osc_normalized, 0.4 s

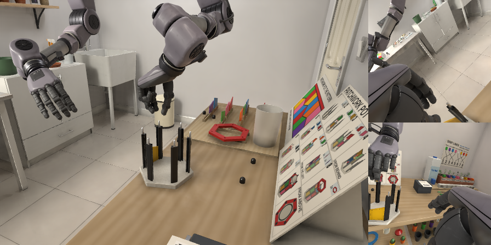R 349 12 183, -17 43 -89, 63 73 24, 96, tips 15 -12 123, 26 105 124, 5 106 125, -16 106 122, -40 102 103. L 261 259 193, -4 -1 -100, 23 97 -2, 18, tips 15 -30 124, 22 -63 125, 5 -63 125, -11 -40 66, -27 -38 60. Base. Camera 827 572 426, -85 -35 -39, -39 92 2

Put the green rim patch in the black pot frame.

[0.000, 0.000, 0.000, 0.000, 0.000, 0.000, -1.00, 0.000, 0.000, 0.000, 0.000, 0.000, 0.000, 0.000, 0.000, 0.000, 0.000, 0.000, 0.000, 0.000, 0.000, 0.000, -0.085, 0.251, -0.006, -0.004, -0.014, 0.084, 0.62, 0.000, 0.000, 0.000, 0.000, 0.000, 0.000, 0.000, 0.000, 0.000, 0.000, 0.000, 0.000, 0.000, 0.000, 0.000, 0.000, 0.000, 0.000]
